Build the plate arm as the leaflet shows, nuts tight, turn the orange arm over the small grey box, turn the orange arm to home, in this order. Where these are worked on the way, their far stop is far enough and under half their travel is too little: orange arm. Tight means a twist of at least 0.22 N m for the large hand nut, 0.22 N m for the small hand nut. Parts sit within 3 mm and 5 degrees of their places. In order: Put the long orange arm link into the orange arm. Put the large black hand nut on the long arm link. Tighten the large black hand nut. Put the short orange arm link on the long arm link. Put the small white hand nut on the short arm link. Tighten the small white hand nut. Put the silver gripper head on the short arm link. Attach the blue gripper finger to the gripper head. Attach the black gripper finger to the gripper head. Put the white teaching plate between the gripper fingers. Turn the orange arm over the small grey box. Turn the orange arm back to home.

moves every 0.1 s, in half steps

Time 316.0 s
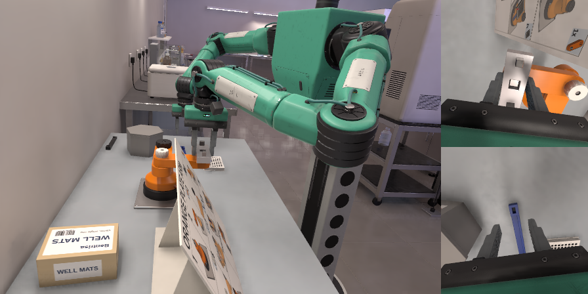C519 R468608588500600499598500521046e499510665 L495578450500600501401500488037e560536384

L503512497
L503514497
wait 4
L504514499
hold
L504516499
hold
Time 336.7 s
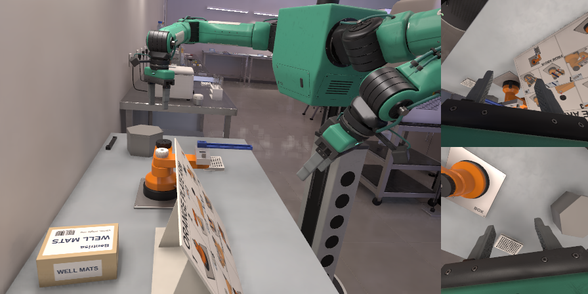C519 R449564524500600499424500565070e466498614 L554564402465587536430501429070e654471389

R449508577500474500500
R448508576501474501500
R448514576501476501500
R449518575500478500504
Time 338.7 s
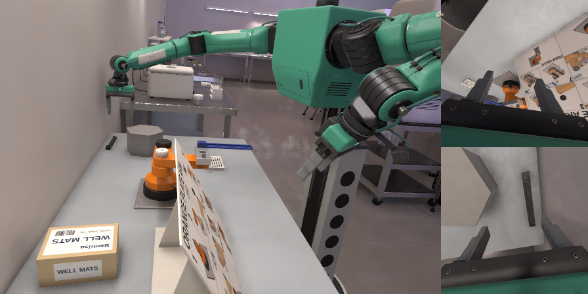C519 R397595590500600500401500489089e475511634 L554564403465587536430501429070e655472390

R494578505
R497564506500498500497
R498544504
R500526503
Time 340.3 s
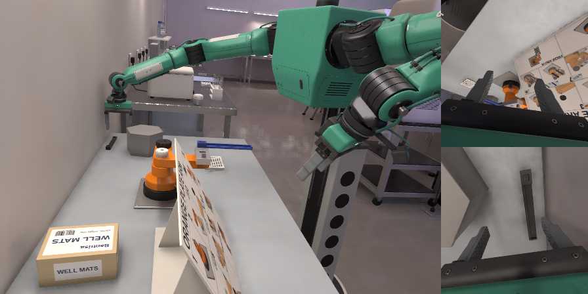C519 R395611591501600500401500488088e474521626 L554564403465587536430501429070e655472390

R499508501500500503500
R499508501
R499510501
R499510499
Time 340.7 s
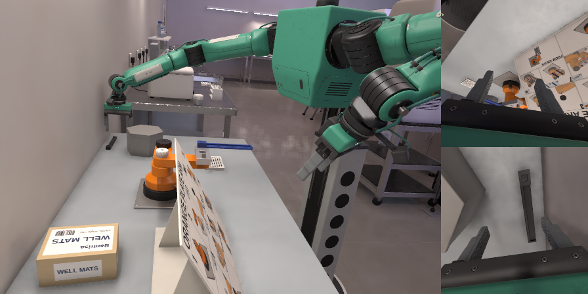C519 R394613590499600500401499487088e473522625 L554564403465587536430501429070e655472390

R499510501
R500510503
R500510500
R500510500
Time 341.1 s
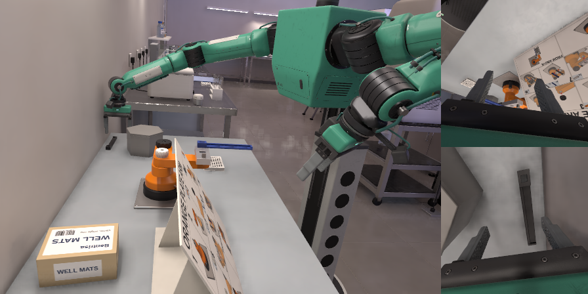C519 R394616590499600500401499488088e473524624 L554564403465587536430501429070e655472390

R499510501
R500510503
R500508500
R501510501
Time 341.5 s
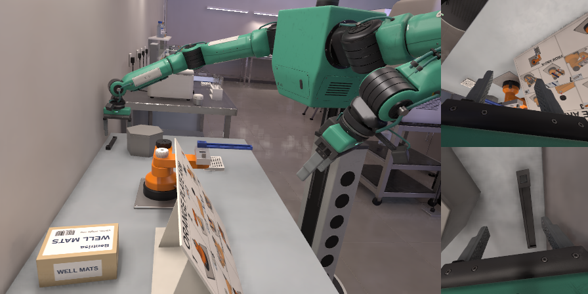C519 R393618590499600500401499487088e473525622 L554564403465587536430501429070e655472390

R503510500
R503510500
R501510501
R501510501
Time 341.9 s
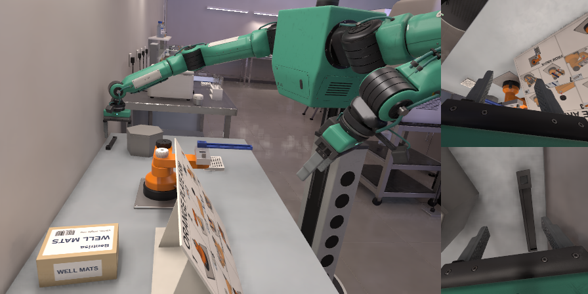C519 R393621590499600500401499487088e473527620 L554564403465587536430501429070e655472390

R501510501
R501510501
R501510501
R501508501
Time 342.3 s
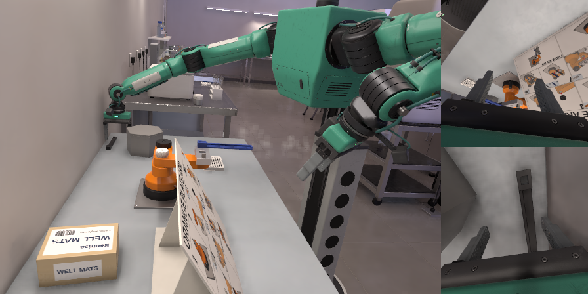C519 R393623590499600500401499488088e473528619 L554564403465587536430501429070e655472390

R503508500
R503510500
R503512500
R501510501
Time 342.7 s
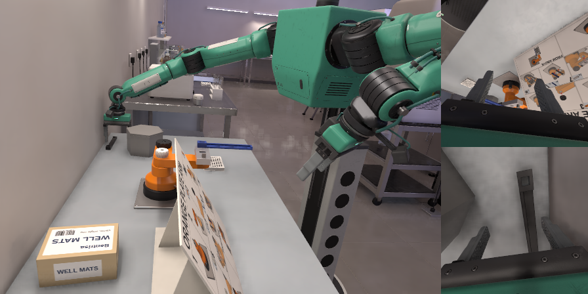C519 R393626590499600500401499488088e473530618 L554564403465587536430501429070e655472390

R501510501
hold
hold
hold
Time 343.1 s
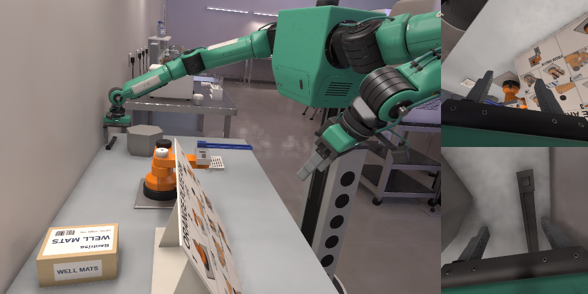C519 R393627590499600500401499488088e473531617 L554564403465587536430501429070e655472390

R503498503500500500492
hold
hold
hold
R501498501500500500490
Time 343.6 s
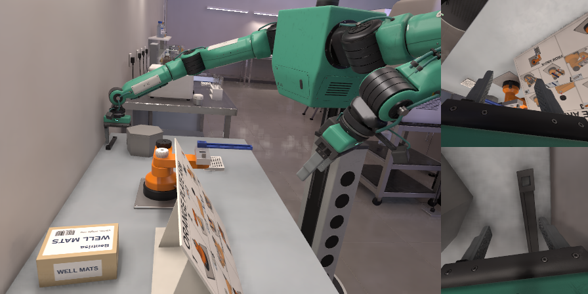C519 R393627590499600500401499488080e473531617 L554564403465587536430501429070e655472390

hold
hold
hold
R503498500500500500490
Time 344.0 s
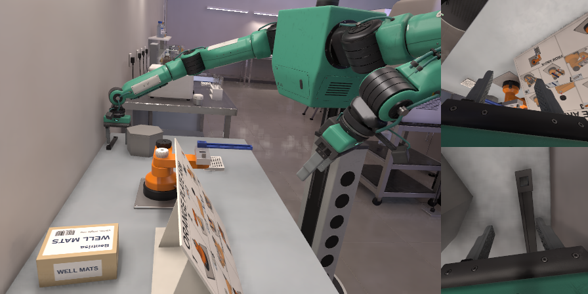C519 R393627590500600500401500488061e473531616 L554564403465587536430501429070e655472390

hold
hold
hold
R501498501500500500490
hold
